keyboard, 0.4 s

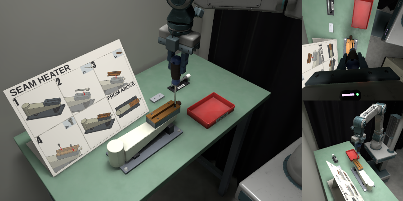R 75 457 681, 0 100 0, 80 0 -60, 31. Camera 730, -1 66 76, 100 1 0

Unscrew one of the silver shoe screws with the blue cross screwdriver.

> d2 s1 q51 x10
